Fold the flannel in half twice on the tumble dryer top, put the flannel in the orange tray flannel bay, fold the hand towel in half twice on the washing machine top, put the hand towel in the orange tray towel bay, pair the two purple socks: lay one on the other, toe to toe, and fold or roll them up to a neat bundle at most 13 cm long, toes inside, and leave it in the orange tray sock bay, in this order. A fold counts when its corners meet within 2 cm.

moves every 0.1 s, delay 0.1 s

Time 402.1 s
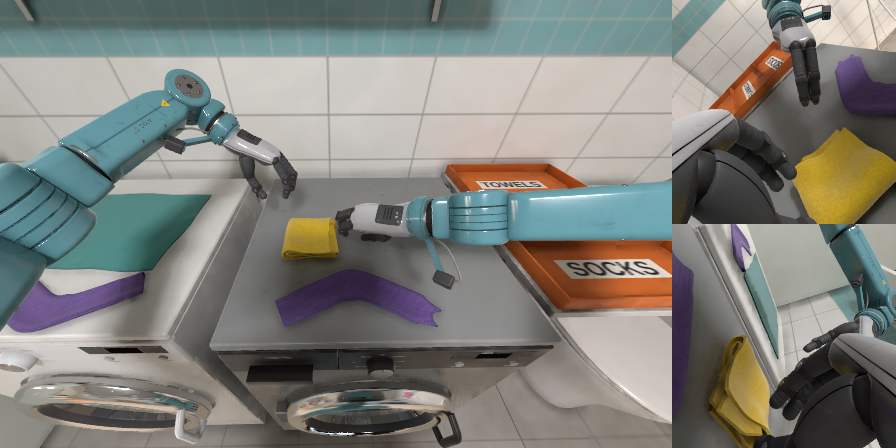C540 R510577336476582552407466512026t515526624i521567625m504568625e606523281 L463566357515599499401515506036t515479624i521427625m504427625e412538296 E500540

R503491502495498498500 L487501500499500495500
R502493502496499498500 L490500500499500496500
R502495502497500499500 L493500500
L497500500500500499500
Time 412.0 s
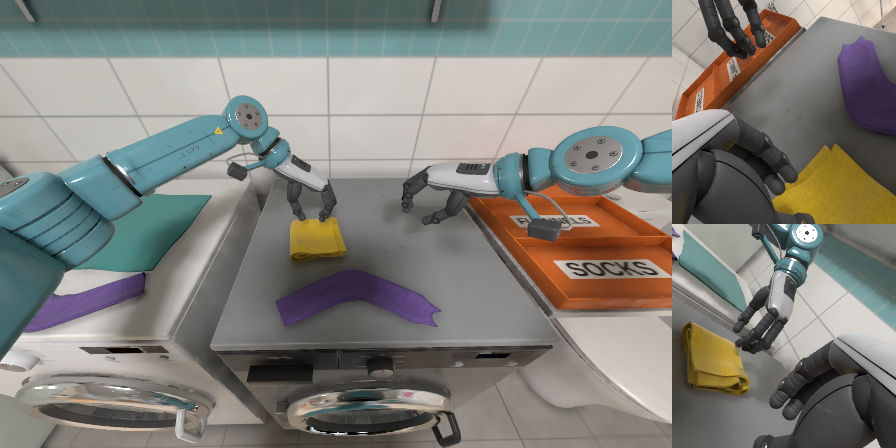C540 R538564335474592528423463551026t515526624i521567625m504568625e615505261 L485577350500600500400500496029t515475624i521431625m504431626e417540298 E500540

hold
L503506499501499500500
L506513497
L506517497
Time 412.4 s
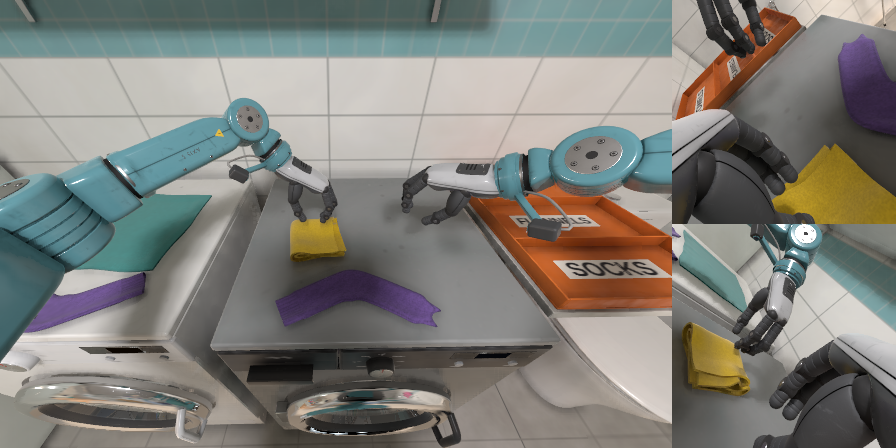C540 R538564335474592528423463551026t515526624i521567625m504568625e615505261 L487579349500600501400500495029t515475624i521431625m504431626e416541298 E500540

L504517498
L503516498
L501516498500499501500
L500510499
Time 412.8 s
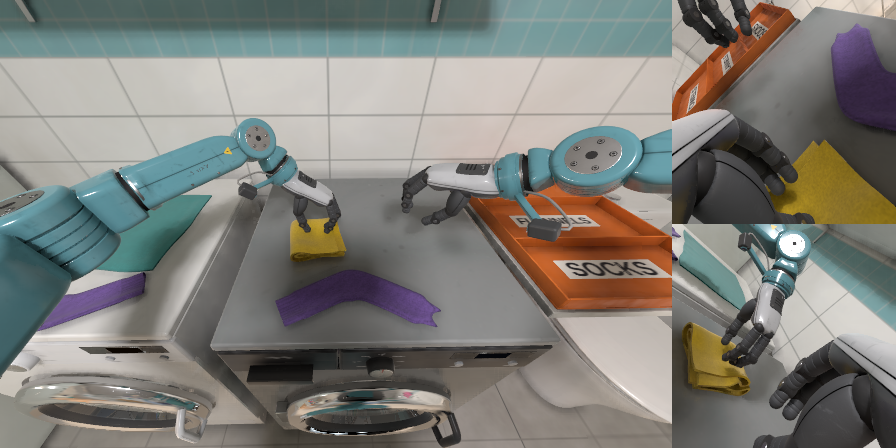C540 R538564335474592528423463551026t515526624i521567625m504568625e615505261 L488586348500600501400500495029t515475624i521431625m504431626e416545298 E500540

L500503500500500500500
hold
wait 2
L500502500
L500503499
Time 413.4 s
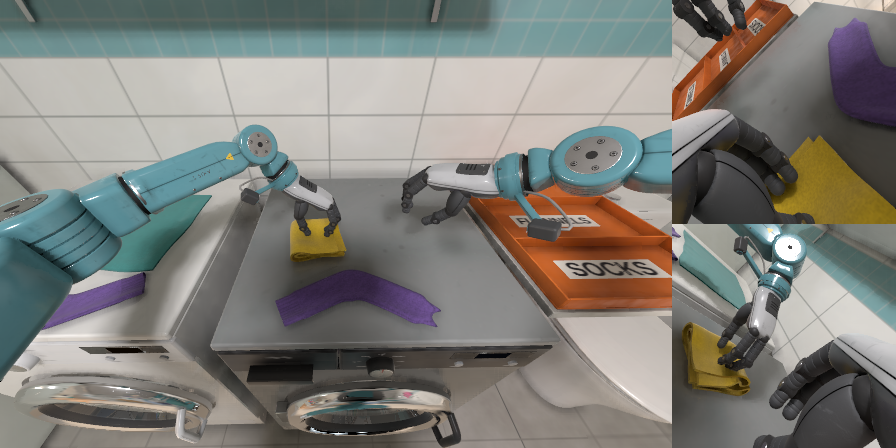C540 R538564335474592528423463551026t515526624i521567625m504568625e615505261 L488587348500600501400500495029t515475624i521431625m504431626e416545298 E500540

L500504500
L500504500
L501504500
L500503500
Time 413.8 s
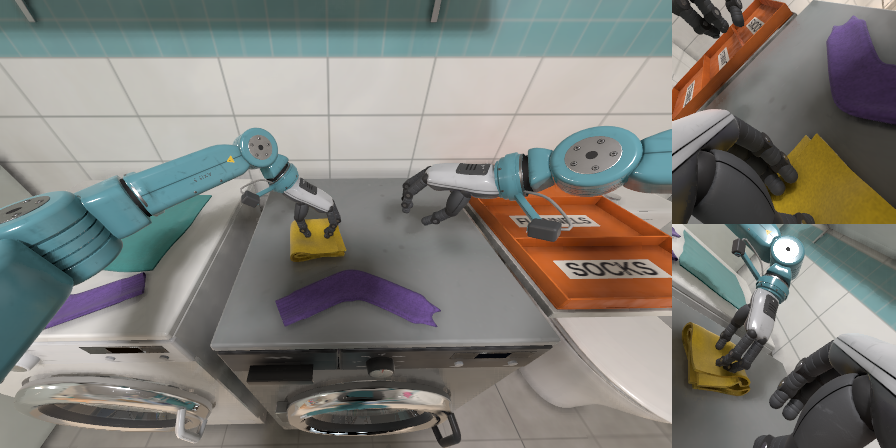C540 R538564335474592528423463551026t515526624i521567625m504568625e615505261 L488589348500600501400500495029t515475624i521431625m504431626e416546298 E500540

L500503500
L500503500
L500503500
L500503500
